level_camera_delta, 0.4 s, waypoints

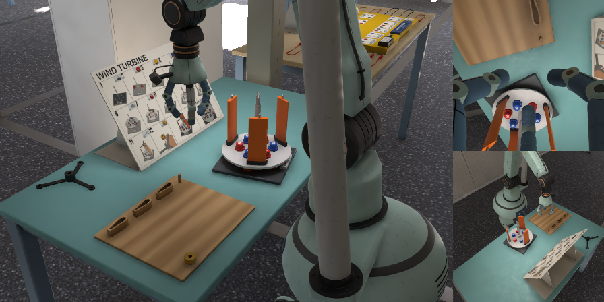R -92 496 1035, 0 100 -1, -19 1 98, 50, tips 0 -33 147, 29 16 147, -28 16 147. Base. Camera 713, 0 50 86, 100 0 0

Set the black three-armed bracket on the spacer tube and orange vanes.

R357546494501477501500t500500500i500500500m500500500 B500500500
